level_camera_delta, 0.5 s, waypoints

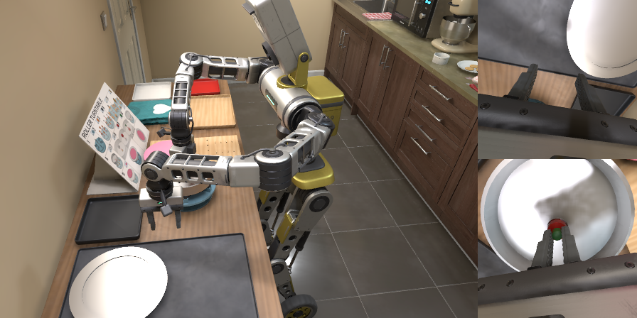R -193 803 997, 0 100 0, 26 0 97, 15. L -206 757 694, -1 100 0, -99 -1 -12, 60. Base. Camera 921, 0 60 80, 100 0 0

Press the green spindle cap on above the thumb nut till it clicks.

R501502500500500499485 L499500500500500501500 B500500500
